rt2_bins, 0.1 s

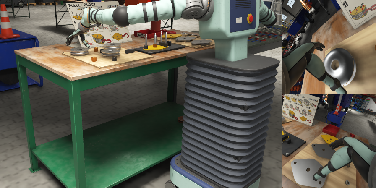R 407 -361 1027, -2 52 -85, 100 4 0, 81, tips 13 -10 103, 18 89 104, 3 90 105. L 647 484 899, 0 0 -100, -92 -38 0, 81, tips 13 29 91, 18 -107 92, 3 -108 93. Base. Camera -826 1323 1248, 70 -62 -35, -66 -75 1

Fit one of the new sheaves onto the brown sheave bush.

0 128 128 128 128 128 128 0 128 128 128 128 128 128 128 128 128 128 128 123 128 128 128 1 128 128 128 128 128 128 128 128 128 128 128 128
